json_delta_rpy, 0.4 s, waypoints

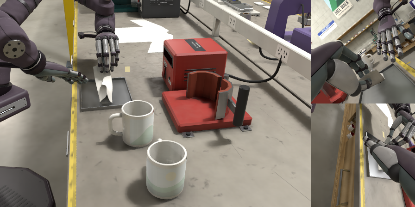R 494 101 918, 19 4 -98, -31 95 -2, 32, tips 61 118 83, 27 159 109, 4 171 116, -18 162 111, -41 136 96. L 483 315 955, 45 -50 -74, -50 55 -67, 0, tips 16 -32 140, 22 -46 141, 4 -46 141, -12 -42 136, -27 -45 121. Camera 1119 -381 1366, -45 74 -50, 84 54 3

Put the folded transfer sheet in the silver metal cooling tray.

{"right": {"position": {"x": 0.1, "y": 0.0, "z": -0.2}, "index": {"index_x": 0.0, "index_y": 0.5, "index_z": -0.2}, "middle": {"middle_x": 0.0, "middle_y": 0.5, "middle_z": -0.5}, "ring": {"ring_x": 0.0, "ring_y": -0.1, "ring_z": 0.2}, "little": {"little_x": 0.0, "little_y": -0.1, "little_z": 0.1}}, "left": {"position": {"x": -9.9, "y": 9.3, "z": -26.5}, "rotation": {"roll": -0.1, "pitch": -0.5, "yaw": 0.0}, "thumb": {"thumb_x": 0.6, "thumb_y": -11.1, "thumb_z": -3.5}, "index": {"index_x": -1.1, "index_y": 6.8, "index_z": -3.1}, "middle": {"middle_x": 0.3, "middle_y": 3.6, "middle_z": -1.7}, "ring": {"ring_x": 0.0, "ring_y": 0.1, "ring_z": 0.0}, "little": {"little_x": 0.0, "little_y": -0.8, "little_z": 0.0}}}
